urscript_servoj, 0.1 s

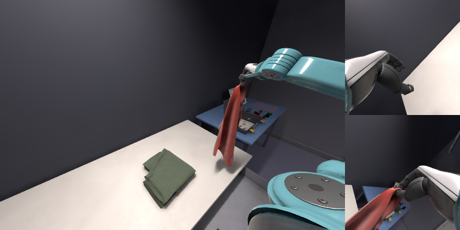R joints 64 120 -44 113 -128 59 -118, 335 -676 1400, 37 -44 -82, 52 -63 58, 0, tips 15 41 123, 21 56 125, 4 55 125. L joints 41 66 -21 124 57 -72 32, 483 315 1221, 26 -4 -96, -95 17 -26, 56, tips 15 -11 125, 22 -82 125, 4 -83 125. Torso joints 443. Base. Head -38 28. Camera 102 -56 1528, 70 -54 -47, -62 -79 0
servoj([1.1109, 2.1018, -0.7655, 1.9703, -2.2357, 1.0244, -2.0572]) # right
rq_move(255) # right
set_thumb([0.015, 0.041, 0.123]) # right
set_index([0.021, 0.056, 0.125]) # right
set_middle([0.004, 0.055, 0.125]) # right
servoj([0.7240, 1.1583, -0.3679, 2.1625, 0.9933, -1.2600, 0.5623]) # left
rq_move(105) # left
set_thumb([0.015, -0.011, 0.125]) # left
set_index([0.022, -0.082, 0.125]) # left
set_middle([0.004, -0.083, 0.125]) # left
set_torso([0.443])
set_base([0.000, 0.000, 0.0000])
set_head([-0.6643, 0.4889])

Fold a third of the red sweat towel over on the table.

servoj([1.0761, 2.1073, -0.7648, 1.9719, -2.2464, 1.0080, -2.0306]) # right
set_thumb([0.017, 0.057, 0.116]) # right
set_index([0.020, 0.044, 0.120]) # right
set_middle([0.005, 0.049, 0.122]) # right
servoj([0.7078, 1.1473, -0.3669, 2.1503, 0.9830, -1.2546, 0.5527]) # left
rq_move(104) # left
set_thumb([0.015, -0.012, 0.125]) # left
set_torso([0.466])
set_base([0.000, 0.000, 0.0005])
